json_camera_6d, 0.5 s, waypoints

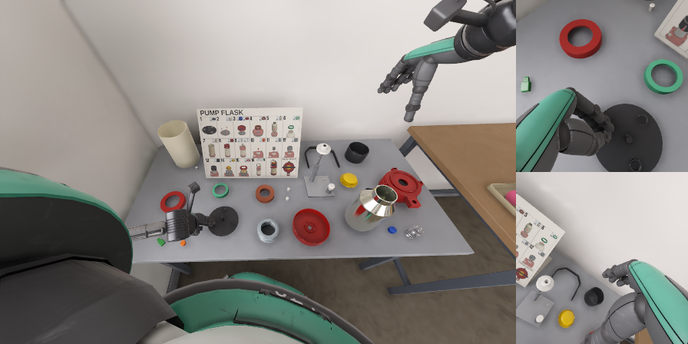R 317 -164 396, 3 61 79, -1 -79 61, 96, tips 15 -12 123, 21 106 124, 4 106 125, -13 107 122, -28 104 102. L -171 183 629, 55 35 76, 82 -2 -58, 0, tips 15 -43 124, 24 -50 125, 6 -50 125, -10 -43 56, -22 -42 51. Base. Head 19 48. Camera 1344, -2 -61 -79
{"right": {"position": [0.317, -0.164, 0.396], "rotation": [-1.000, 0.026, 0.016, -0.010, -0.793, 0.609], "gripper": 0.096, "thumb": [0.015, -0.012, 0.123], "index": [0.021, 0.106, 0.124], "middle": [0.004, 0.106, 0.125], "ring": [-0.013, 0.107, 0.122], "little": [-0.028, 0.104, 0.102]}, "left": {"position": [-0.171, 0.183, 0.629], "rotation": [0.187, -0.938, 0.292, 0.817, -0.016, -0.576], "gripper": 0.000, "thumb": [0.015, -0.043, 0.124], "index": [0.024, -0.050, 0.125], "middle": [0.006, -0.050, 0.125], "ring": [-0.010, -0.043, 0.056], "little": [-0.022, -0.042, 0.051]}, "base": [0.000, 0.000, 0.000], "head": [0.330, 0.839]}

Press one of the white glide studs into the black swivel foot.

{"right": {"position": [0.318, -0.163, 0.396], "rotation": [-1.000, 0.024, 0.016, -0.009, -0.793, 0.610], "gripper": 0.096, "thumb": [0.015, -0.012, 0.123], "index": [0.021, 0.106, 0.124], "middle": [0.004, 0.106, 0.125], "ring": [-0.013, 0.107, 0.122], "little": [-0.028, 0.104, 0.102]}, "left": {"position": [-0.170, 0.194, 0.638], "rotation": [0.182, -0.946, 0.267, 0.812, -0.008, -0.584], "gripper": 0.000, "thumb": [0.016, -0.051, 0.121], "index": [0.023, -0.046, 0.124], "middle": [0.006, -0.046, 0.124], "ring": [-0.010, -0.043, 0.055], "little": [-0.021, -0.041, 0.051]}, "base": [0.000, 0.000, 0.000], "head": [0.330, 0.839]}
